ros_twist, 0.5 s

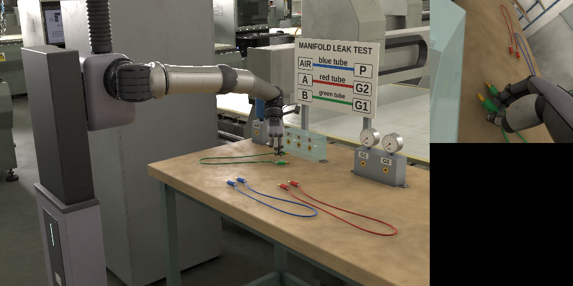R 566 -197 32, 1 -1 -100, -66 -75 0, 7, tips 13 28 104, 20 49 105, 5 47 105, -8 34 51. Base. Camera -571 -1439 569, 55 78 -29, 81 -59 -4

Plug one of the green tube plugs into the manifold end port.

twist: {linear: {x: 0.000, y: -0.001, z: 0.037}, angular: {x: 0.00, y: 0.00, z: 0.00}}
gripper: {position: 0.000}
thumb: {thumb_x: 0.000, thumb_y: 0.000, thumb_z: 0.000}
index: {index_x: 0.000, index_y: 0.000, index_z: 0.000}
middle: {middle_x: 0.000, middle_y: 0.000, middle_z: 0.000}
ring: {ring_x: 0.000, ring_y: 0.001, ring_z: -0.005}
cmd_vel: {linear: {x: 0.000, y: 0.000}, angular: {z: 0.000}}
